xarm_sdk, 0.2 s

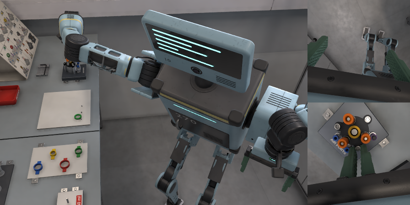R -3 -785 87, 20 4 -98, 21 -98 0, 9. L 319 292 244, 0 0 -100, 0 -100 0, 110. Base. Camera 909 260 951, -65 -38 -66, -53 85 3
right.set_servo_cartesian([-3.1, -785.4, 87.0, 179.9, -11.9, 11.9])
right.set_gripper_position(68)
left.set_servo_cartesian([318.5, 291.8, 244.0, 180.0, 0.0, 0.0])
left.set_gripper_position(850)
base.move(0.0, 0.0, 0.0)

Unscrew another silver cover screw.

right.set_servo_cartesian([-2.6, -787.1, 87.0, 174.1, -10.2, 40.4])
right.set_gripper_position(0)
left.set_servo_cartesian([318.7, 291.8, 244.0, 180.0, 0.0, 0.0])
base.move(0.0, 0.1, 0.0)
